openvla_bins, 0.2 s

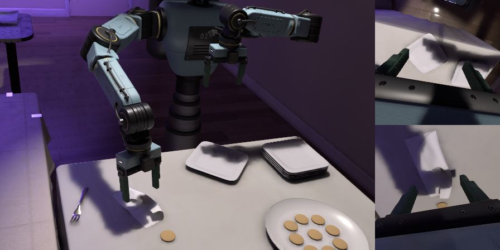R -124 175 1048, 1 92 39, 74 -27 62, 87. L 115 -142 1273, -11 86 49, 93 -9 37, 110. Camera 737, 11 -86 -49

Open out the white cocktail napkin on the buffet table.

127 138 124 127 127 129 131 128 128 128 128 128 128 255
